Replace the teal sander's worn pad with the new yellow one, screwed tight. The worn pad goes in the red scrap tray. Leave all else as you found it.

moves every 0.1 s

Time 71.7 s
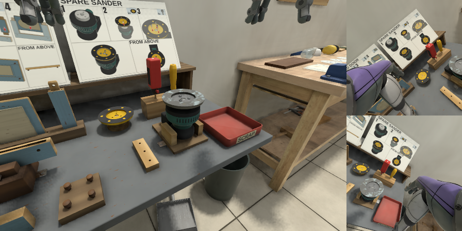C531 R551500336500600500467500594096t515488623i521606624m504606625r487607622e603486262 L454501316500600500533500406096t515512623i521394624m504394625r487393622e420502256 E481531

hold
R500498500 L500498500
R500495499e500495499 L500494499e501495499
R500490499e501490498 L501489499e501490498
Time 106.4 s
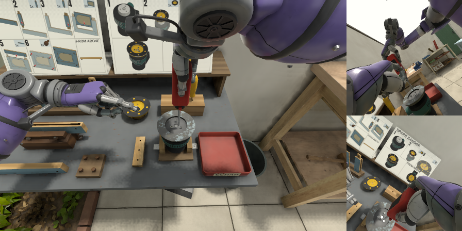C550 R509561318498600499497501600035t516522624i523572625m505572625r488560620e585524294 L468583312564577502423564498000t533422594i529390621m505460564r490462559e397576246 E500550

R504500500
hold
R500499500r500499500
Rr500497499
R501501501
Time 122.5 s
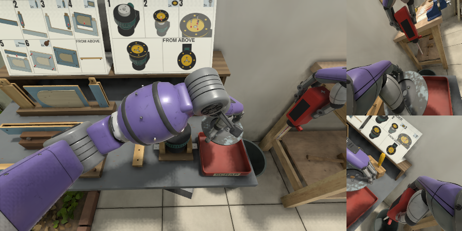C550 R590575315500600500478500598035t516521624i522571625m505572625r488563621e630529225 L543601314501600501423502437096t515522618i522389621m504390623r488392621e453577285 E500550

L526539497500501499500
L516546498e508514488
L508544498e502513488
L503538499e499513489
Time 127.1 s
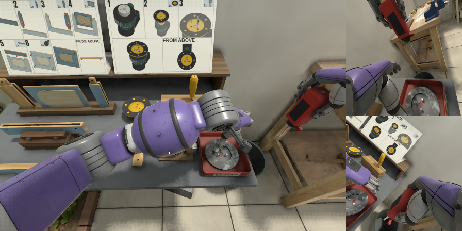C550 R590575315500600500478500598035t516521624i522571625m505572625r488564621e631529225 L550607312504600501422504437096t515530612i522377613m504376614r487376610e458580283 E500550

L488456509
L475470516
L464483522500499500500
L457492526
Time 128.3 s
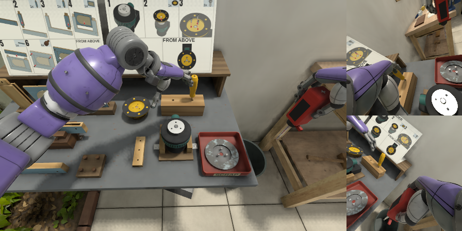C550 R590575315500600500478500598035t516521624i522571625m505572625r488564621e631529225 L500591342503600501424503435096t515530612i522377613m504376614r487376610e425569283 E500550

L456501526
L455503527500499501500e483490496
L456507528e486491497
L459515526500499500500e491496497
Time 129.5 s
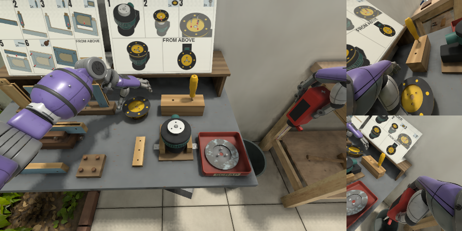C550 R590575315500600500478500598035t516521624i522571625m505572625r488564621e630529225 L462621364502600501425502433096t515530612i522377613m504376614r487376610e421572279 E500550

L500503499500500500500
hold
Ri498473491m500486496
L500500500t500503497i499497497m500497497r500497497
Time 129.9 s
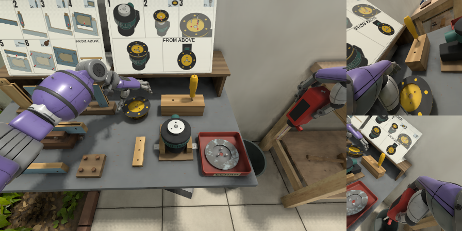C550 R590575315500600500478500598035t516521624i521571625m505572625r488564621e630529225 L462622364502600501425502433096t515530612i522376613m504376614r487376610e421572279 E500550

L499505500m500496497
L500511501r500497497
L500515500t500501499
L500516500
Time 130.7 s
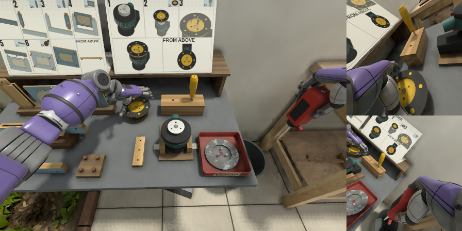C550 R590575315500600500478500598035t516521624i520572625m505572625r488564621e631529225 L462631364502600501425502433096t515533609i521374610m504372611r487372607e424575278 E500550

hold
Lt500498502i500502502m500503502r500503502
Lt500491507i500508507m500509507r500508507
Lt500488508i500512509m500512509r500511509
Lt500490507i500513509m500512509r500511509
Lt500496503i500514508m500512507r500513508
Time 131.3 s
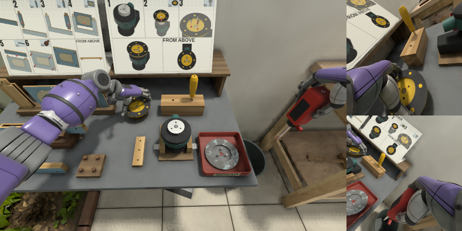C550 R590575315500600500478500598035t516521624i520572625m505572625r488564621e631529225 L462631364502600501425502433096t515524616i521384618m504384620r487382616e424575279 E500550

Lt500508495i500511506m500512505r500513506
L500501500t500505496i500501500m500499499r500504502
Lt500497500i500500499m500497497
Lt500493503i500502499m500498497
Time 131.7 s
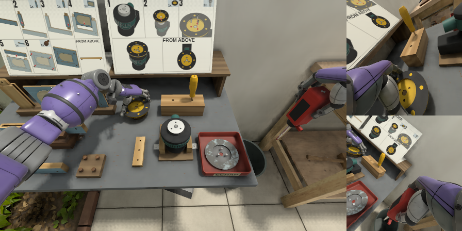C550 R590575315500600500478500598035t516521624i520572625m505572625r488564621e630529225 L462631364502600502425502433096t515529613i521389621m504387621r487391620e424575279 E500550

Lt500493504i500505502m500503501r501500500
Rt503542483i500473490r500499500 Lt500493503i500506502m500505502r500503501
Lt500494503i500507503m500504503r500504501
Lt499494502i500509503m500505502r500504501
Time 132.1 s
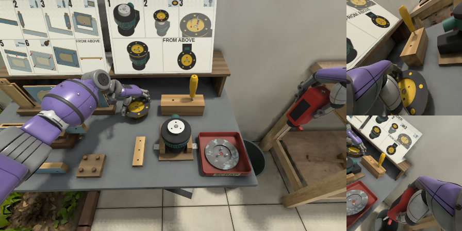C550 R590575315500600500478500598035t515521624i521571625m505572626r488563621e631529225 L462631364502600502425502433096t516521617i521389621m504388622r488393621e424575279 E500550

Rr500502500 L500498500t498496501i500510504m500506502
L500491501r500503501
L501481502t498497501i500511504
Rm499485495r500497499 L504468499
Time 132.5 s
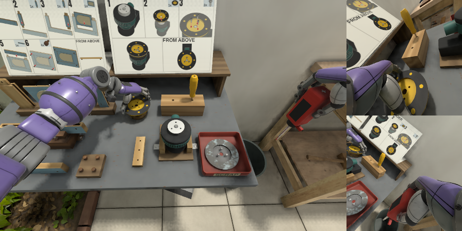C550 R590575315500600500478500598035t514521624i522571625m505572626r488565621e631529225 L463627365502600502425502433096t516521618i521389621m504388622r487394621e423574279 E500550

Rt506542483r500495499 L507458495
L510450490e484485500
Rr500501501 L512450485e484485499
Rm501484494r500506502 L519455479500499500500e487490498
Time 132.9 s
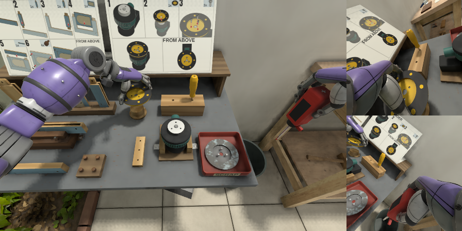C550 R590575315500600500478500598035t514521624i522571625m504572626r487561621e631529225 L467607361501600502426502433096t516522617i521389622m504389623r487394621e417568279 E500550

L527466473500498500500e491496497
L534481466499496499500
Rm500485495r500498499 L538492462499495499500
Rr500496498 L540499460499495500500
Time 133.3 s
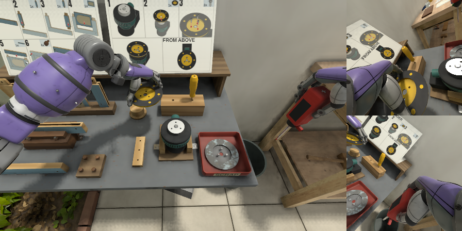C550 R590575315500600500478500598035t514521624i522571625m505572626r487566622e631529225 L481597346502600502430503429096t516522617i521389622m504389623r487394621e414569276 E500550

L540499460500495500500t497497500m501504501r501503501
L538500461500495500500
Rt506542483r501498500 L537500461499495499500
L532502467499496500500i499509503
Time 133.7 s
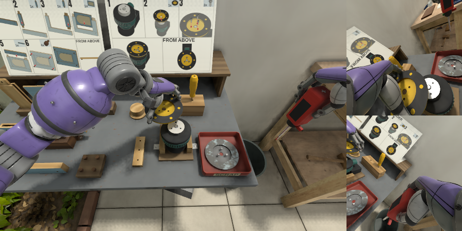C550 R590575315500600500478500598035t514521624i522571625m505572626r488563620e630529225 L498597329502600502436503424096t515521617i522389622m505388623r488394622e420575276 E500550

L526505474500497500500
Rr500502501 L517510484
L508513494
L502510498499500500500t498499501i499511504m500505501
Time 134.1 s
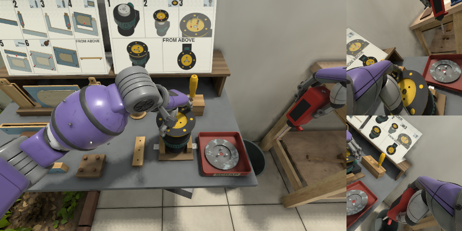C550 R590575315500600500478500598035t515521624i522571625m505572626r488563621e630529225 L506601322501600502438503422096t515521617i521389621m505388623r488394622e425579275 E500550

hold
L500500500
Lt499497501m500503501r500502501
L500500500
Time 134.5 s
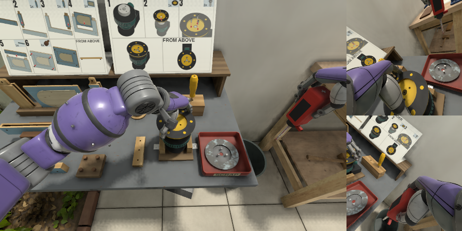C550 R590575315500600500478500598035t515521624i522571625m505572626r488564621e630529225 L506602321501600502438502422096t515523617i521390622m504390623r488395622e425580275 E500550

L500503499500500499500
L499506499499500497500
L499507499499500497500
L499507499500500498500
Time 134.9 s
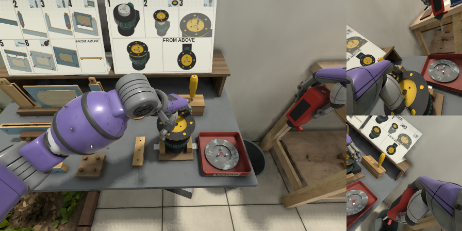C550 R590575315500600500478500598035t515521624i522571625m505572626r488564621e631529225 L507604321505600501438504422096t515523617i521390622m504389623r488395622e424581273 E500550

L500507499500500499500
L501507500
Rt507542483r500501500 L500505500
hold
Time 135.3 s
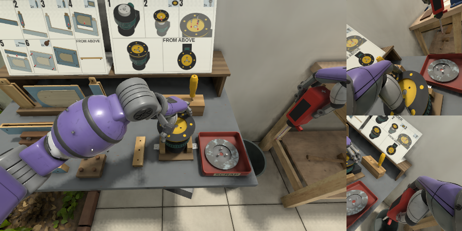C550 R590575315500600500478500598035t515521624i522571625m505572626r488564621e631529225 L507606321506600501438505422096t515523617i521390622m504389623r488395622e423582272 E500550

hold
Rt505542483r500498499 L500503500
Rr500499499 L500500500500500500500
Lt499496501i499511503m499502500
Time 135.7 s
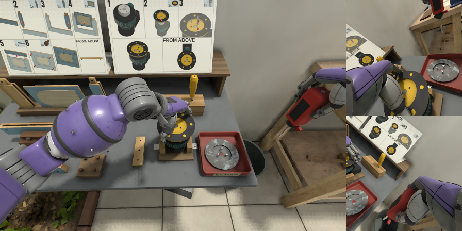C550 R590575315500600500478500598035t517521625i522571625m505571626r488563621e631529225 L507606321506600501438504422096t515523617i521390622m504389623r488395622e423582272 E500550

hold
Rr500498500
L500500500
hold
Rt504542483r500502501
Rr500504501
Li499510503m501503500
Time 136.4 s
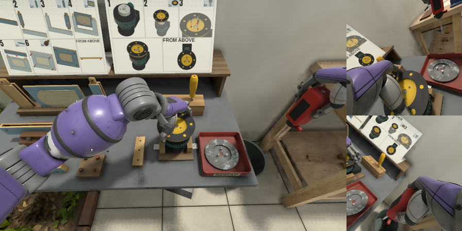C550 R590575315500600500478500598035t517521625i522571625m505571626r488563621e631529225 L507606321506600501438504422096t516522617i521390622m504389623r487395622e423582272 E500550

L500501499t500499501i500505502m500501500r500501500
Rr500498499 L500503499t500501500i501500500m500499500r500499500
Rt503542483r500496499 L500504499t497501500i500499500m500499500
Lt501501499i500499499m500498499r500498499
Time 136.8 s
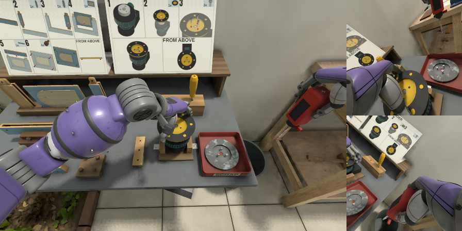C550 R590575315500600500478500598035t516521624i522571625m505571626r488564621e631529225 L507606321506600501438504422096t515524617i521388621m504388622r487393622e423582272 E500550

L500502499t501502499i500499499m500498498r500498498
Ri498474491r500503501 Lt507503497i500498498m500497497r500497498
Lt499508494i500489491m500490492r500486491
Lt496509490i500487489m500489492r501488492
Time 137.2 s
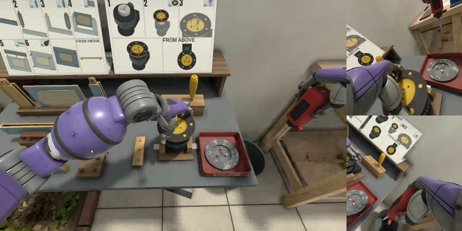C550 R590575315500600500478500598035t515521624i520571625m505572626r488563621e631529225 L507607320506600501438504422096t519528614i521384618m504383619r487388619e423582271 E500550

Rr500501500 Lt496505496i500491493
Lt499500500r500492494
Lt501498503
Rr500499500
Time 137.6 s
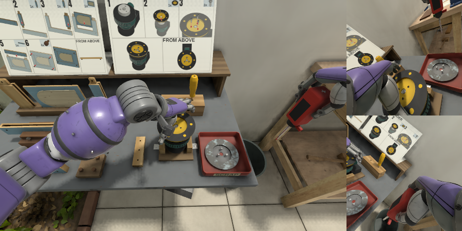C550 R590575315500600500478500598035t515521624i520571625m505572626r488563621e631529225 L507607321506600501438504422096t515533611i521375611m504375613r488375610e423582271 E500550

Lr500499499
hold
Rr500502500 L500496500
L499491500
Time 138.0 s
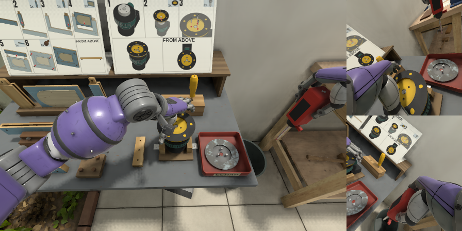C550 R590575315500600500478500598035t516521624i520571625m505572626r488563621e631529225 L507606321506600501438504422096t515532611i521375611m504375613r487374609e423582271 E500550

L499483500
Rr500498500 L499476499
L500475499
L500480500
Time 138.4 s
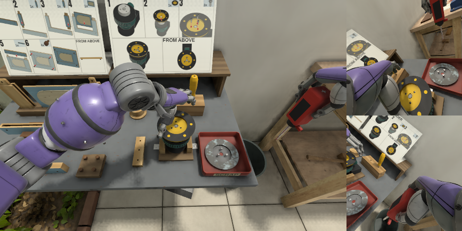C550 R590575315500600500478500598035t516521624i520571625m505571626r487562621e630529225 L506596320506600501438505422096t515532611i521375611m504375613r488374609e424579275 E500550

Rt503542483r500503501 L500488500
hold
hold
hold
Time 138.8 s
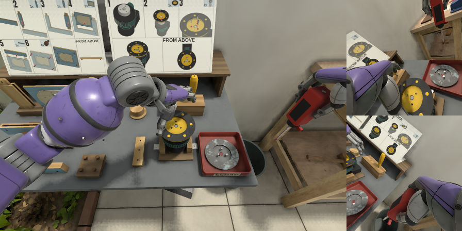C550 R590575315500600500478500598035t514521624i520571625m505572626r487564621e631529225 L506594320506600501438504422096t515532611i521375611m504375613r488374609e424578276 E500550

Rr500500499 Lt500499500i500501501
Lt500495504i501506506m501503503r500511505
Rr500499499 Lt500489508i502508508m502509507r500549506
Rr501496499 Lt499484510i502516511m502515511r501578480
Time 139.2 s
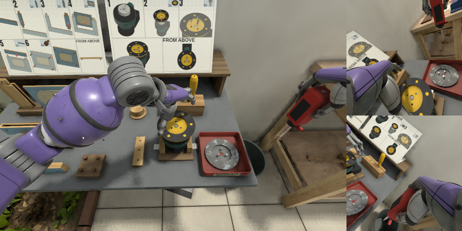C550 R590575315500600500478500598035t514521624i520571625m505572626r487563620e631529225 L506594320506600501438504422096t515528615i522379616m505378616r487391615e424578276 E500550

Lt503485508i502513508m502516510r502570456
Lt501490504i501511505m501511506
Rr500501500 Lt500495502
Lr501501493
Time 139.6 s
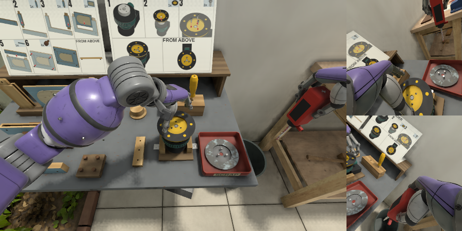C550 R590575315500600500478500598035t514521624i520571625m505572626r488563620e631529225 L506594320506600501438504422096t516513623i523397625m506393625r489460571e424578276 E500550

Lr501500494
Rm500485494r500497499 Li500499500
L505499500500501500500t500494501i500505500m500506500
L514499500500503500500t500489501i500510500m500512500
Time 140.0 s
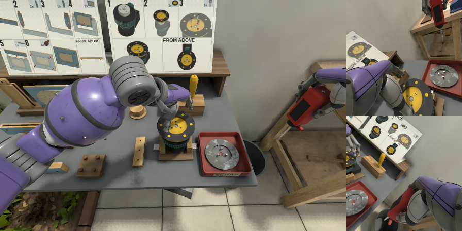C550 R590575315500600500478500598035t514521624i520571625m504572625r487562620e631529225 L507594320506600501437504422096t515511623i523398625m506395625r490460566e425578277 E500550

Rr500500501 L526499498501507500500t500488501i500511500m500512500
L538498496501511500500t500487500i500511500m500512500
L546499494502513500500t500487500i500511500m500512500
Rr500503500 L550500494502514500500t500487500i500511500m500512500
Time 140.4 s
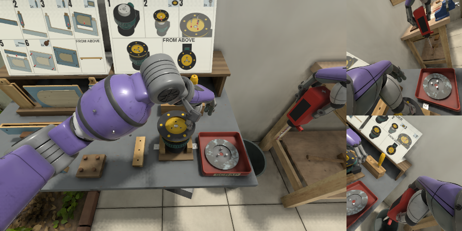C550 R590575315500600500478500598035t514521624i520571625m504572625r487562621e630529225 L525594319506600502425505434064t515493624i523415626m506413625r490460566e437577282 E500550

L549504494502514500500t500487500i500511500m500512500
L551507493502515500500t500488500i500512500m500512500
Ri501474491m500485495r501497499 L544519493502513500500t500490500i500512500m500512500
Rr501495499 L533534494501509499500t500491500i500513500m500512500
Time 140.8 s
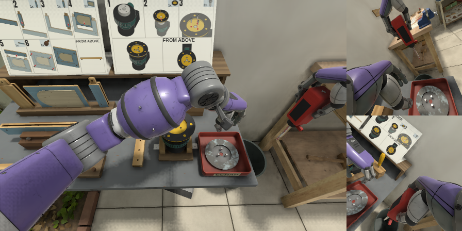C550 R590575315500600500478500598035t514521624i521571625m504572625r488563620e630529225 L546600316505600503413506451035t515479624i523430626m506428626r490460566e452577285 E500550

L518547496501505499500t500491500i500513500m500512500
Rr500500501 L507555499t500490500i500506500m500511500e500518486
Rr500505501 L501554501t500491500i500505500m500506500
L499548502t500496499i500504499m500503499
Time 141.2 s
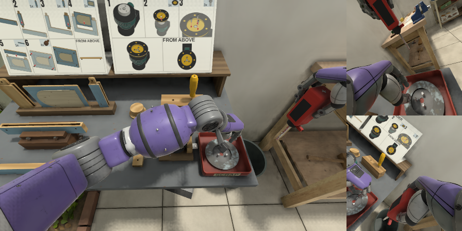C550 R590575315500600500478500598035t514521624i522571625m504572626r488563621e631529225 L549622316506600503412507454014t515468624i523439626m506439626r490460566e455584280 E500550

L499537501t501483494i499511496m500509496r500499498
Rt505542483r500496499 L499526501t500498499i500502499m500502499r500499500
Rr500494498 L500515501t501488496i499505498m500506497r500500499
L500506501t499507503i501494502m500496502r500500501
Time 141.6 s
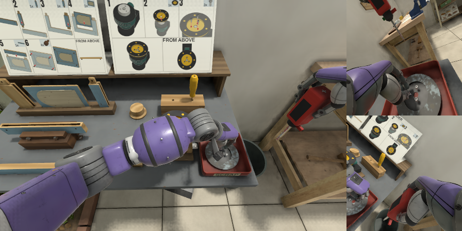C550 R590575315500600500478500598035t514521624i522571625m504572626r488561620e631529225 L549632317506600504412507454000t516459621i523446623m506445623r490460565e456587276 E500550

Rt506542483r500501500 Lt500499500i500500501m500501500
Rr500504502 Lt501491497i499505499m499504499r500500498
Lt500504502i500498501m500497502r500500501
Ri498474491r500501501 L499502499m500496502
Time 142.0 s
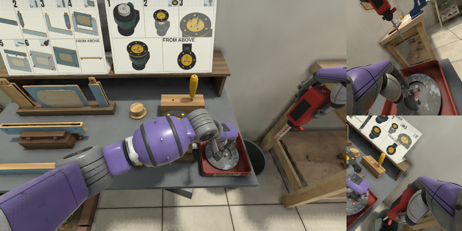C550 R590575315500600500478500598035t514521624i522571625m504572626r488563621e631529225 L549632317506600504412507454000t516459623i523444625m506444624r490460565e456587276 E500550

L499505498t499509503
L499507498m500498500
Rr500502500 L499507499
L500505500
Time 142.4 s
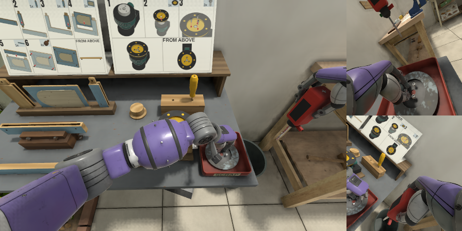C550 R590575315500600500478500598035t515521624i521571625m504572626r488563621e631529225 L549635316506600504412507453010t515466624i523441626m506441625r490459566e456588275 E500550

hold
Rr500498499
Rr500496499
Lt500499500i500501500
Rr500499500 Lt500495500i500506500m500505500
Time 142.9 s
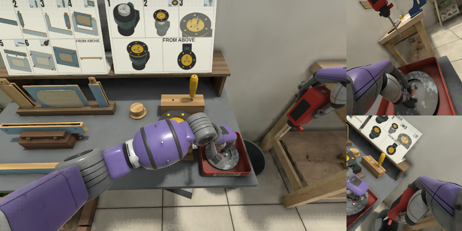C550 R590575315500600500478500598035t515521624i521571625m504572625r487561620e631529225 L549635316506600504412507454010t515466624i523441626m506440625r490459566e456589275 E500550

Rr500504501
Lt500495500i500506500
Lt500499500i500505499m500502500
Rr501497499 Lt500497499i500502499m500501499r500500499
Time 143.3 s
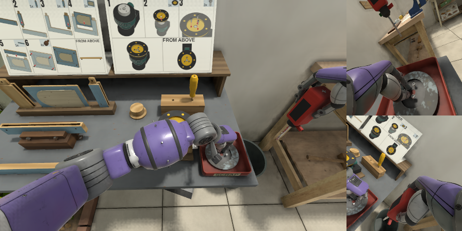C550 R590575315500600500478500598035t515521624i521571625m504572626r487564621e631529225 L549635316506600504412507454002t515462625i524447626m506444626r490459566e456589275 E500550

Rr501495498 Lr500500498
Lt501495499i500501500m500503499r500500497
Rr500499500
hold
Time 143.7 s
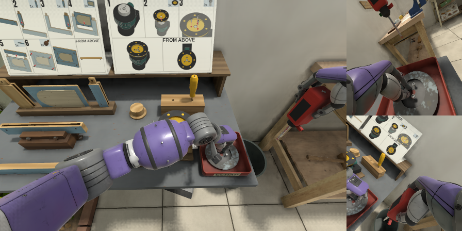C550 R590575315500600500478500598035t515521624i521571625m504572625r488561620e631529225 L549635316506600504412507454000t515461625i524447626m506445625r490459564e456589275 E500550

L500495500
Rr500501500 L500486500
L501474500
L501462501
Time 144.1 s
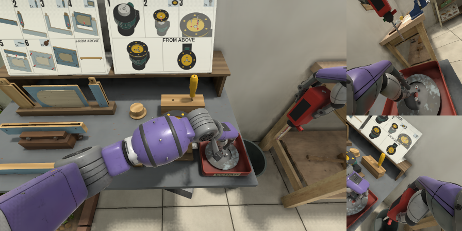C550 R590575315500600500478500598035t515521624i521571625m504572625r488562620e631529225 L549629316506600504412507453000t516461625i524448626m506445625r490459563e455587276 E500550

L500453500
Rr500499500 L498449499e498481516
L494448500
L490448503
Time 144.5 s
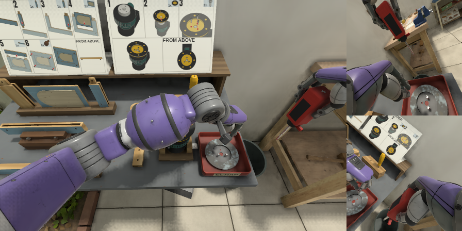C550 R590575315500600500478500598035t515521624i521571625m504572625r488562620e630529225 L548607317506600504412507453000t516461625i524448626m506445625r490459563e454580283 E500550

Rr500501500 L480459505
L467472507
L456485509
Rm501484494r500499500 L450494510t499496499i499503499r500500499
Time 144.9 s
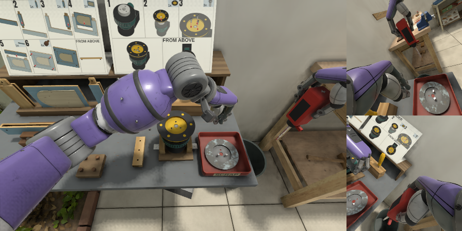C550 R590575315500600500478500598035t515521624i521571625m504572625r488562620e630529225 L534594319506600504412507453000t516461625i524448626m506445625r490459563e444575286 E500550

L448498511
L447499512499500500500
Rr500501500 L452503512
L462508510
